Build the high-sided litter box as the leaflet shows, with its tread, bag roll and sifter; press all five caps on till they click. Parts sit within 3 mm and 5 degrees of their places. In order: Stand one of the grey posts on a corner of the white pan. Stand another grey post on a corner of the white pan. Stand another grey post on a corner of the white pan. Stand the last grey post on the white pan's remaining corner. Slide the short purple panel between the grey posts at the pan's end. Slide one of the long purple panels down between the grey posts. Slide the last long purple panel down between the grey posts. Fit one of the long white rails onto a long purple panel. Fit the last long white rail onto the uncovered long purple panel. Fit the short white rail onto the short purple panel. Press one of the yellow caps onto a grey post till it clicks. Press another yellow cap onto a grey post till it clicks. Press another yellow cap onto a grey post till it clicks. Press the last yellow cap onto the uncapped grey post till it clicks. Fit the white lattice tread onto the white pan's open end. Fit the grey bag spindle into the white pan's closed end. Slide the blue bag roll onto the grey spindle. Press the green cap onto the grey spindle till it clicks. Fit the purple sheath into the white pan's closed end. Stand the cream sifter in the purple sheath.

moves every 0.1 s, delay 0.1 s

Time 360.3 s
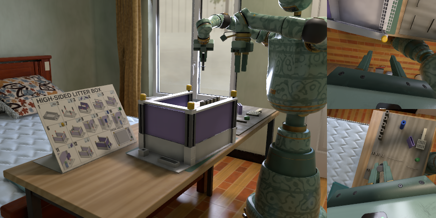C513 R558528693508586551599499486012e592470726 L585532580500600500565500576051e636489531

hold
hold
R501500500
hold
B500504498
B501512494
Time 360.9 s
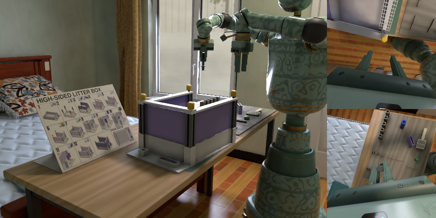C513 R558528692508586551599499487012e592470725 L585532580500600500565500576051e636489531

B502520489
B503527484
B504534480
B505541477
B506547474
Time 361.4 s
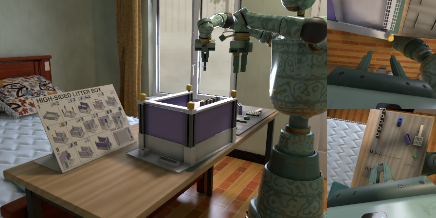C513 R561528686510586550598499482012e595470717 L581531573500600500569501573051e631489521

B507551471
B507555469
B507557468
B508558467
B508559467
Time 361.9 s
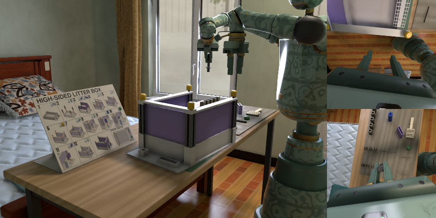C513 R564528671516586549596499471012e602470698 L572532556500600500576500565051e615489499

L500500500 B507557468
B507554470
B506550472
B505545474
B505541477
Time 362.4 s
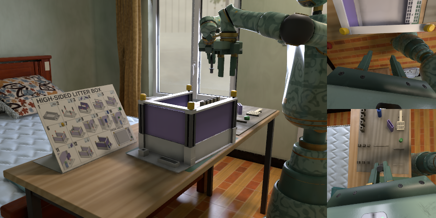C513 R566528654521586547592499460012e607470677 L560532539500600500584500555051e596489478

B504534482
B503526486
B502518489
B501510494
B501505498
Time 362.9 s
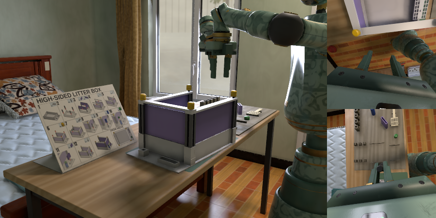C513 R566528645525586545589499454012e608470666 L552532531500600500587500549051e585489468

B502505499
B504510498
B507517497
B509523495
B511529494
